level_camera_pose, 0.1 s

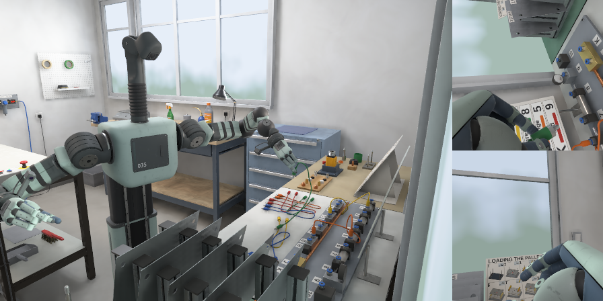R -378 312 620, 91 41 1, 22 -46 -86, 17, tips 13 19 105, 13 60 105, 5 37 62, -8 34 55. L 247 357 1096, 61 78 -13, 6 11 99, 2, tips 16 -29 104, 13 -50 105, 6 -37 53, -8 -37 47. Base. Camera 632, 0 25 97, 100 1 0
R405578405591541501522454414017t500500500i500500500m500500500r500500500 L562589524561578487506511599002t500500500i500500500m500500500r500500500 B500500500

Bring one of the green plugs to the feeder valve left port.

Rm500499500r500500499 L572597526567574501492506600000t501484494i503517493
